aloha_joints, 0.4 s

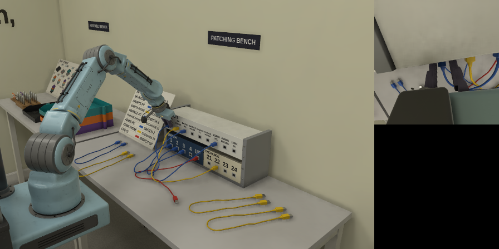R joints -36 51 -20 80 1 32 11, 696 249 906, 42 -1 -91, -1 -100 1, 22. Torso joints 513. Base. Camera -251 -969 1446, 62 71 -33, 75 -66 0
[-0.624, 0.897, -0.352, 1.394, 0.022, 0.567, 0.186, 0.31, 0.513, 0.000, 0.000, 0.000]

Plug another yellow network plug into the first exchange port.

[-0.632, 0.887, -0.357, 1.400, 0.018, 0.574, 0.188, 0.31, 0.513, 0.000, 0.000, 0.000]
